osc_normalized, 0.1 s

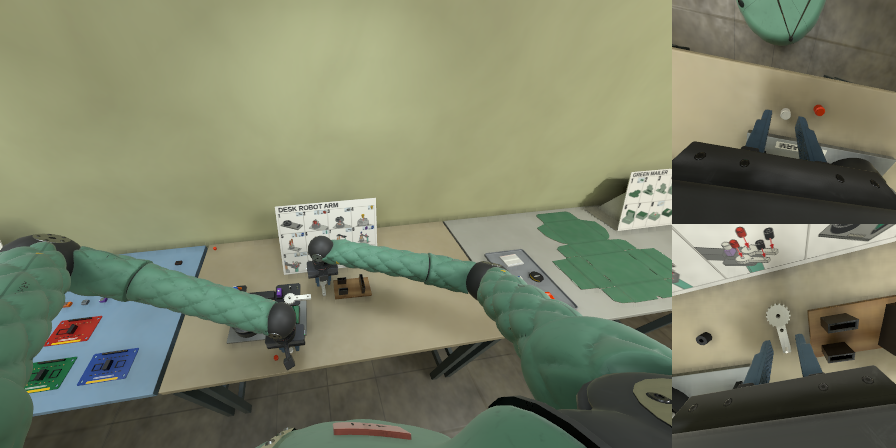R 642 -31 50, 0 0 -100, 3 -100 0, 32. L 420 100 39, 0 0 -100, 4 100 0, 34. Base. Camera 147 -11 844, 72 -10 -69, -14 -99 0

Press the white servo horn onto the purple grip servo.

[0.000, 0.000, 0.000, 0.000, 0.000, 0.000, 0.41, 0.000, 0.005, -0.020, 0.000, 0.000, 0.000, 0.38, 0.000, 0.000, 0.000]
